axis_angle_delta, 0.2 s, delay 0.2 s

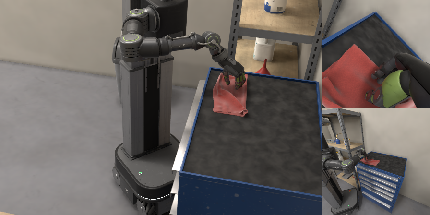R 474 64 986, 0 0 -100, 74 67 0, 25, tips 17 30 113, 24 71 114, 7 72 114, -11 67 111, -28 69 99. Camera 1634 -1031 1976, -68 44 -58, 53 85 2

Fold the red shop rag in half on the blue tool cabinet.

position: -3.1 2.6 2.1; rotation: -0.67 0.71 0.23 7.6; gripper: 2.7; thumb: 0.0 -0.2 0.0; index: 0.0 0.2 0.0; middle: 0.0 0.1 0.0; ring: 0.0 0.7 0.0; little: 0.0 0.6 0.0
